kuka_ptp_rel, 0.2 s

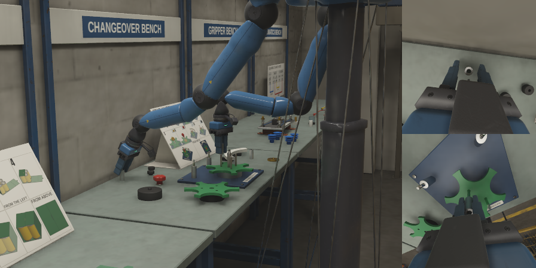R joints -42 13 89 0 -102 41, 403 75 116, 0 0 -100, 2 -100 0, 19. L joints 15 31 43 -4 -47 8, 674 388 45, 43 17 -89, 36 -93 0, 46. Torso joints 791. Base. Camera -1119 1676 571, 71 -69 -17, -70 -71 -1

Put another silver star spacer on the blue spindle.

R: PTP_REL {A1 -0.04, A2 -0.13, A3 -1.82, A4 -0.02, A5 1.97, A6 0.03}
R: GRIP(0.2)
L: PTP_REL {A1 0.04, A2 2.35, A3 -7.19, A4 -0.15, A5 4.87, A6 0.11}
